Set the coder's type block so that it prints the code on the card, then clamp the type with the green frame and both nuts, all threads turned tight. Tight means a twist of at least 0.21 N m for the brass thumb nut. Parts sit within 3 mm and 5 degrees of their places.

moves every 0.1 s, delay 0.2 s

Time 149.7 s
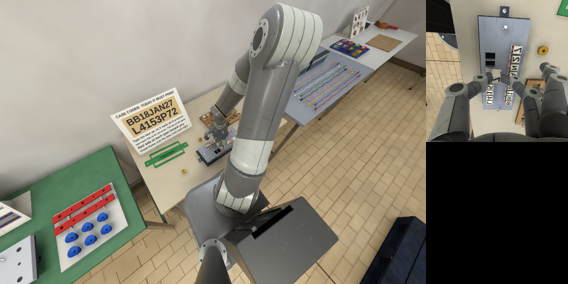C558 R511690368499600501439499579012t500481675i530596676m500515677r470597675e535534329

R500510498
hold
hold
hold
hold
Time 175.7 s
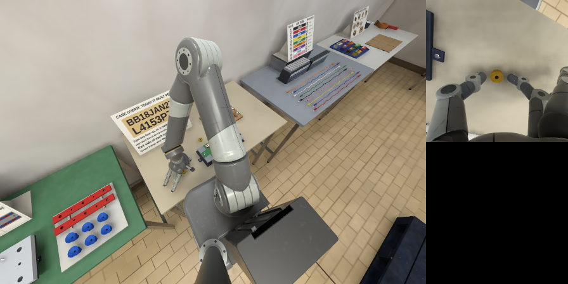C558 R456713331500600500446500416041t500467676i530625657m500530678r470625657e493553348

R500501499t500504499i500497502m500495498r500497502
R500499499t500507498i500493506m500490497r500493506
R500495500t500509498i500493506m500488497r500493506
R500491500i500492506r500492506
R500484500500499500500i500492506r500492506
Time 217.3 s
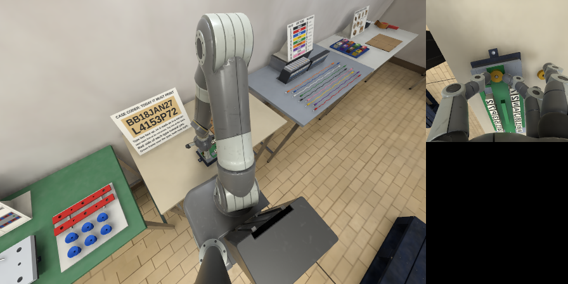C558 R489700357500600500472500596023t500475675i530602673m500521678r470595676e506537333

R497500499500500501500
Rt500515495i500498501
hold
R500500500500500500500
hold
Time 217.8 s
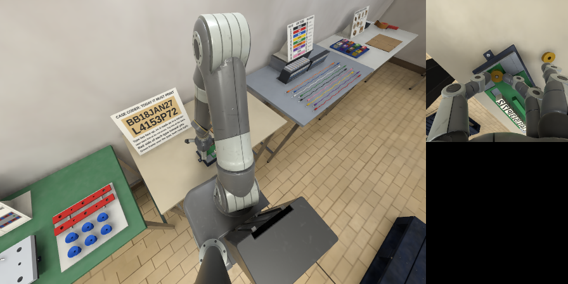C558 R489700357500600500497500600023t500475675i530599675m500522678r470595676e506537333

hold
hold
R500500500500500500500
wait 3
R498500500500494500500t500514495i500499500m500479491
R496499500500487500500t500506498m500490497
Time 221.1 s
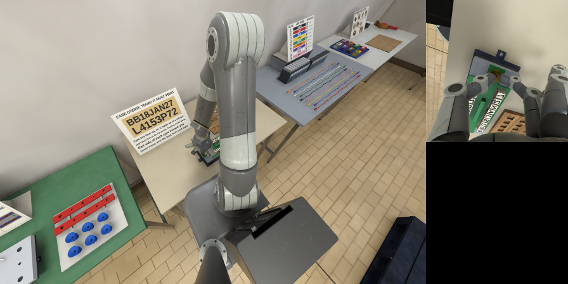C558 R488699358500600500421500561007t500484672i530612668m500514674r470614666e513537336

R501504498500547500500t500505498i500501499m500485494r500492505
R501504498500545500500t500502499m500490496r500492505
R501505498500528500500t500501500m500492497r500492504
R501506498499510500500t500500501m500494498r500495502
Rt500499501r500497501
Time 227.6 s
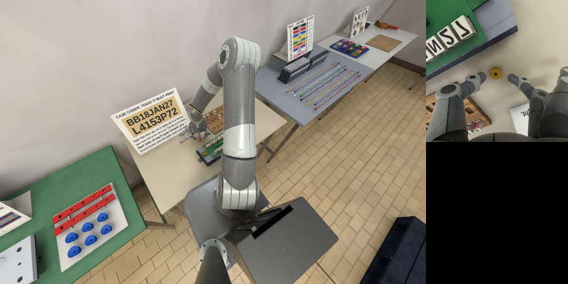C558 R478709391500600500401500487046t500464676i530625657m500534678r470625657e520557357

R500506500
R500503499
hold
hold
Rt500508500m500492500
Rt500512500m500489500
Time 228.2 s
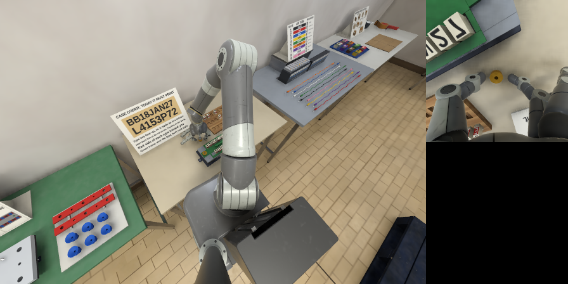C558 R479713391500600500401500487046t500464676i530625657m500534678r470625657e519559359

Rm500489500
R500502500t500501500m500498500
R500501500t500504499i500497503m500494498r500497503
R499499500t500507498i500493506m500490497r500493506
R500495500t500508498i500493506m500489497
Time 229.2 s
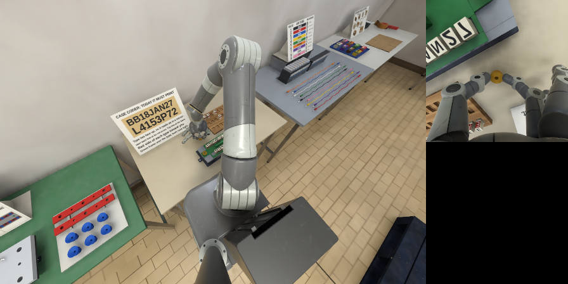C558 R479707391500600500401500487023t500475675i530614666m500521677r470614666e521556356

R525466504500506500500i500492505r500492505
R538481506499507500500i500492505r500492505
R546492508499508500500
R549498509500509500500
R549500508500510500500
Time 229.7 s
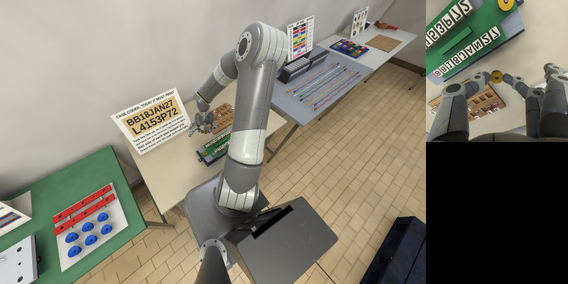C558 R489691393500600500400500495023t500475675i530603673m500521677r470603673e531546346

R548500507499510500500
R548500508499509500500
R549500508500509499500
R549500508501509499500
R547501508500508500500
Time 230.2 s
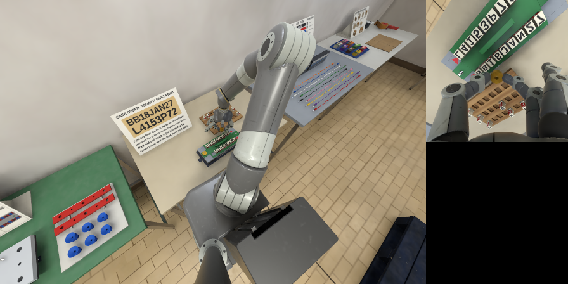C558 R516691397500600499401500513023t500475675i530600675m500521677r470600675e544545342

R542504507500507500500e523508497
R533507506500505499500e518508500
R521507503500503499500e509506502
R509506502e503504503
R502505500e500502502
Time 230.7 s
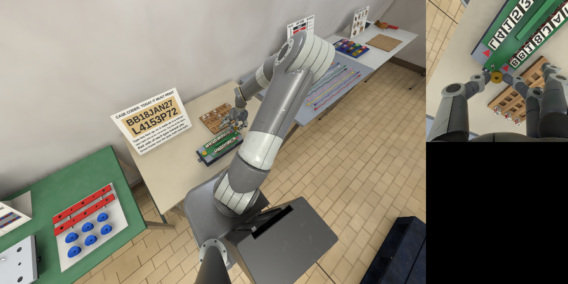C558 R541693402500600500404500527023t500475675i530600675m500521677r470600675e555548340

R500503500e499501502
Re500500501
hold
hold
hold
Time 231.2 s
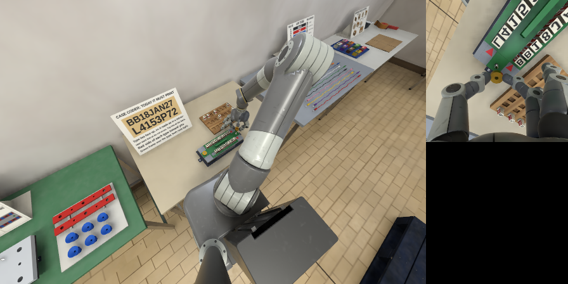C558 R543695402501600500404501528023t500475675i530600675m500521677r470600675e557549341

R499501499
R499501496
R499501494
R499501495
R499502496
R499503496
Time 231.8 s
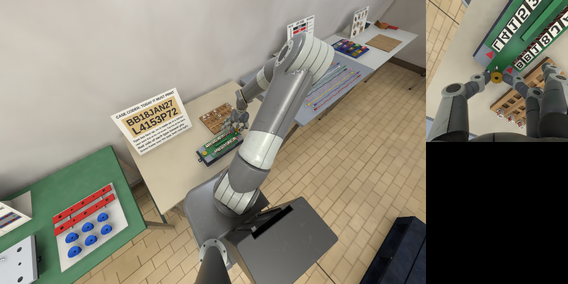C558 R542695401501600500404501528023t500475675i530600675m500521677r470600675e556549341

R500503495500500501500
R500503496
R500504499
R499505500
R500505500
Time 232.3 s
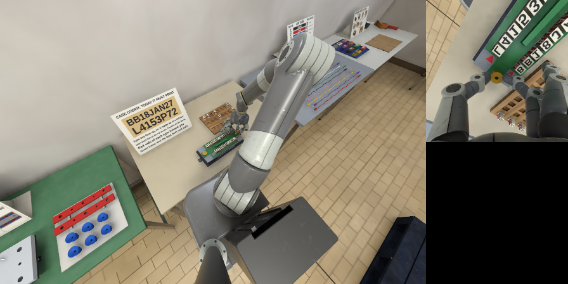C558 R542697399500600500404500528023t500475675i530600675m500521677r470600675e557549341

R500504500
R500504500
R500503500
hold
hold
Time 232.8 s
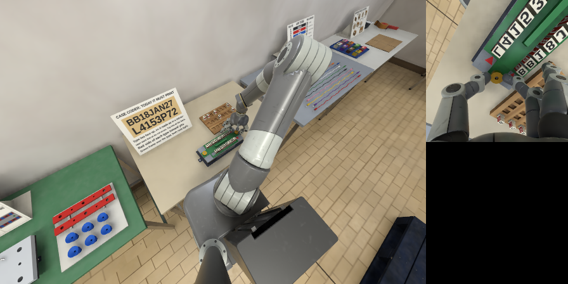C558 R542700399500600500404500528023t500475675i530600675m500521677r470600675e557551342

R499501500500524500500
R499501500500549500500
R499501500500557500500
R499501500500557500500
R500501500500557500500
R500501500500557500500
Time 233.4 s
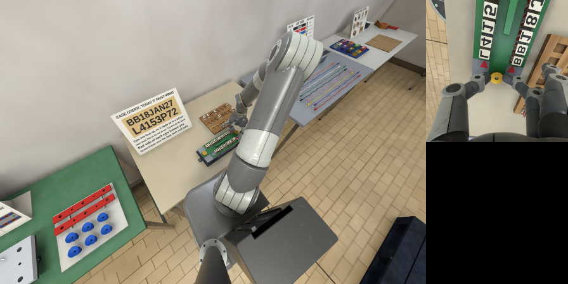C558 R542700399500600500428500569023t500475675i530600675m500521677r470600675e550549344

R500501499500557500500
R500501499500557500500
R500501499500556500500
R500501499500556500500
R500501499500557500500e481501504
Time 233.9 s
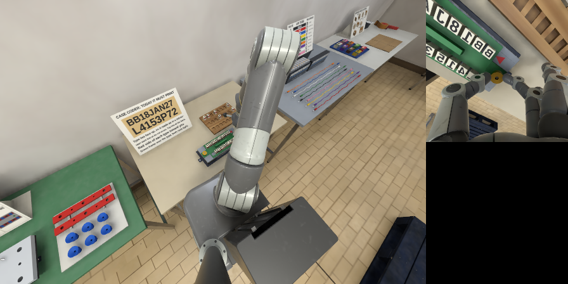C558 R542700399500600500539500592023t500475675i530600675m500522677r470600675e538547346

R500501498500557500500
R500501498500557500500
R499501498499557500500
R499501498499557500500
R499501498500557500500
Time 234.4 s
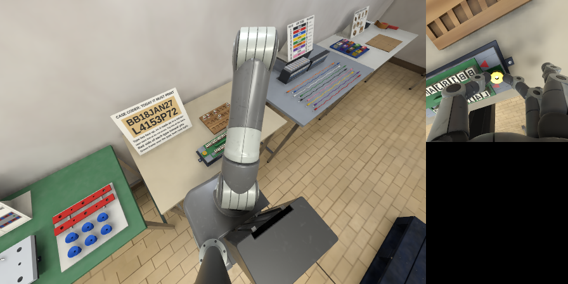C558 R542700399500600500600500507023t500475675i530600675m500522677r470600675e527547348

R499501498500556500500e477504503
R498501498500556500500
R498501498499557500500
R498501498499553500500e475508504
R498501499500533500500
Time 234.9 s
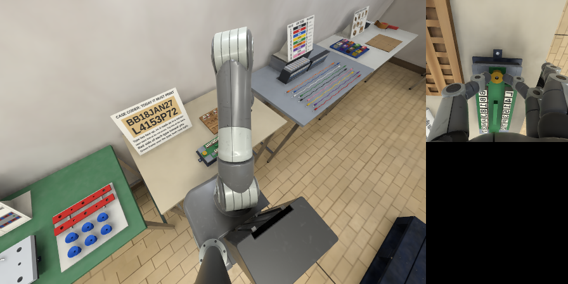C558 R542700399500600500552501414023t500475675i530600675m500522677r470600675e513549350

hold
hold
hold
R498501499499495500500t500503499m500495498
R498501499499487500500t500499500m500499500
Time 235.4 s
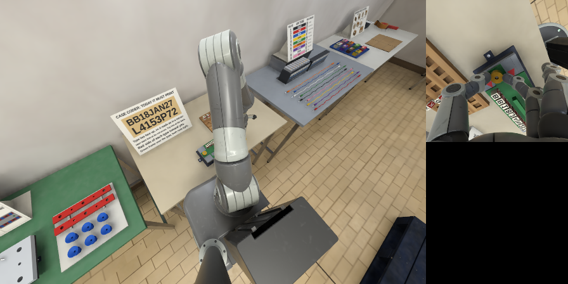C558 R542700399500600501503501400023t500475675i530600675m500522677r470600675e507551351

R498501498500470500500t500498500m500502500
R499501499500454500500t500497500m500503500
R501500500500447500500t500497500m500504500
R501499500500446500500e527493496
R500499500500446500500t500499500i500502499r500502499
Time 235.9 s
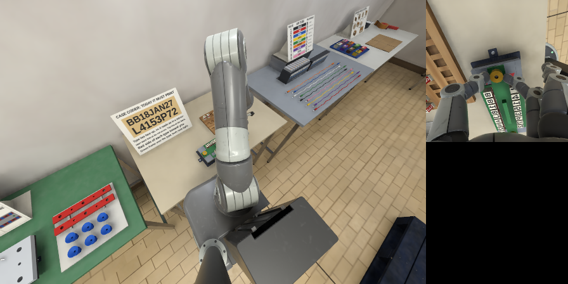C558 R542700398500600500546500411028t500472676i530600675m500523677r470600675e512550350

R500500501500446500500i500513492m500502500r500513492
R500500501500447501500t500499500i500514491r500518488
R500500501500447501500i500513491r500517488
R501500500500447500500i500512491r500512491
R500500500500447500500i500511491r500508493
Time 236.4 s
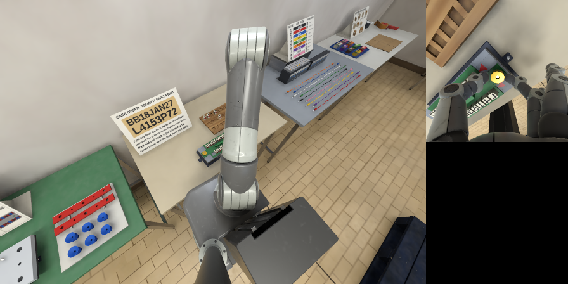C558 R542700399500600500600500496033t500471676i530609669m500527677r470610669e525547348

R499500500500447500500r500505495
R500499500500447500500i500505496
R500499500499447500500r500503497e524502495
R500500500499446500500i500501499r500503497
R500500500500447501500r500503497
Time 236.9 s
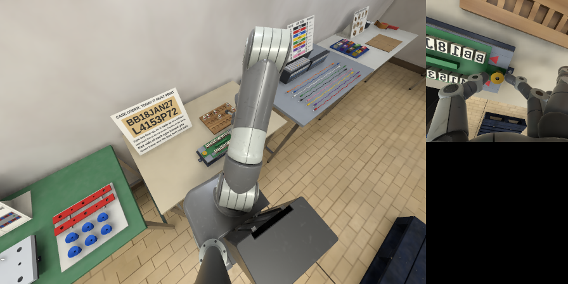C558 R542700399500600500553499585034t500470676i530623658m500527677r470619662e536547346

R499500500500447501500r500506495
R499501499500447500500r500507494
R500501499500447500500
R500500500500447500500
R500499500500446500500
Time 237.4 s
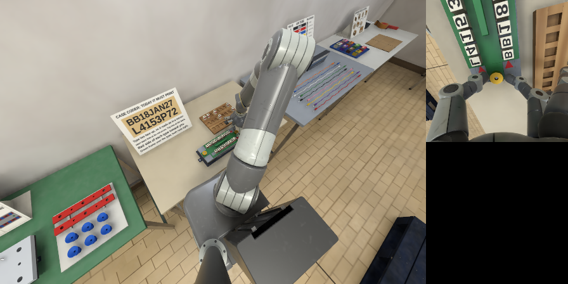C558 R542700399500600500452500588034t500470676i530624657m500527677r470621660e548548344

R500500499500447500500
R500501499500451500500
R500500500500470500500
R500500501500491500500
Rm500501501
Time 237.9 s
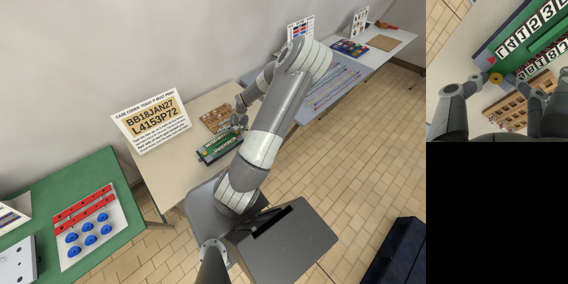C558 R542700398500600500400500504034t500470676i530624657m500527677r470624658e558551342

hold
R500500499
Rt500504500m500497500
R500500500500501500500m500495500
R500500500500503500500t500504500
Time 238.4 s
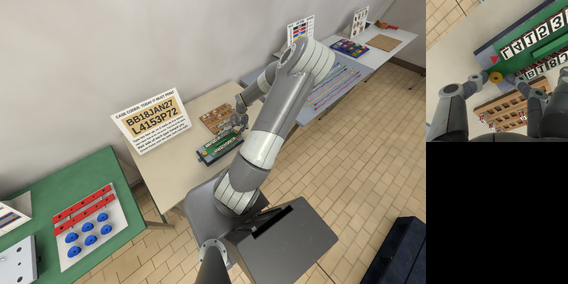C558 R542700399500600500400500496034t500470676i530624657m500527678r470624658e559551342

R500500500500503500500t500499500m500496500
R499500500500503500500t500505498i500498502m500493497r500499500
R499500500500505500500t500513496i500493506m500481493r500496503
R500500500500510500500t500517494i500493506m500478490r500492506
R500499500500527500500t500517494i500492506m500478490r500493506
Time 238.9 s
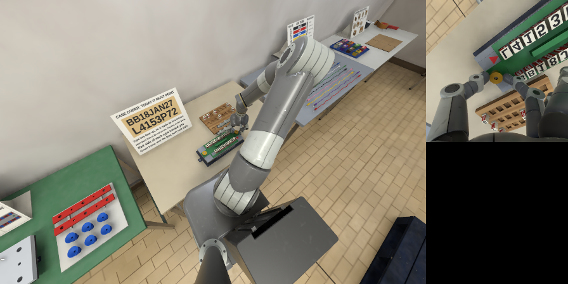C558 R542700399500600500400500501026t500472676i530624657m500521678r470623658e559551342

R499499500500545500500t500517494i500492506m500476490r500495504e487495503
R499499500500552500500t500519493i500492506m500474488r500497502
R500499500500554500500t500521492i500492505m500471487r500497502
R500499500500554500500i500492505m500471486
R500499500500553500500t500520492i500492505m500472487r500498501
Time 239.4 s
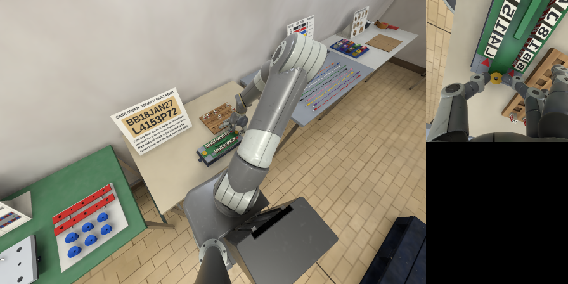C558 R542700399500600500419500559022t500474675i530613667m500520677r470611668e553550343

R500499499500553500500t500519492i500492505r500497501
R500499499500554500500t500518493i500492504m500473488r500497502
R500499499499554500500i500495502r500495503
R500499499499553500500i500497501r500494503
R500500498500553500500i500496501r500497501e483499503
